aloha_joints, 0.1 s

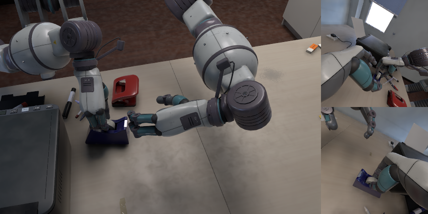R joints 42 2 -51 107 -11 -99 64, 594 153 94, 2 10 -99, 97 -24 -1, 6, tips 22 38 153, 24 75 155, 9 54 90. L joints 63 35 -29 61 109 -107 -24, 672 272 208, -75 -40 -53, -47 88 1, 70, tips 21 -12 154, 34 -103 155, 9 -103 155. Torso joints 509. Camera 1114 191 764, -62 16 -77, 24 97 1
[1.103, 0.613, -0.508, 1.063, 1.907, -1.860, -0.415, 0.59, 0.021, -0.012, 0.154, 0.034, -0.103, 0.155, 0.009, -0.103, 0.155, 0.733, 0.043, -0.897, 1.864, -0.201, -1.727, 1.124, 0.05, 0.022, 0.038, 0.153, 0.024, 0.075, 0.155, 0.009, 0.054, 0.090, 0.509]

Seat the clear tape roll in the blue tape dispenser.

[1.102, 0.613, -0.508, 1.063, 1.907, -1.860, -0.415, 0.59, 0.021, -0.012, 0.154, 0.034, -0.103, 0.155, 0.009, -0.103, 0.155, 0.729, 0.046, -0.897, 1.863, -0.202, -1.721, 1.125, 0.02, 0.022, 0.040, 0.153, 0.024, 0.072, 0.155, 0.009, 0.054, 0.089, 0.509]
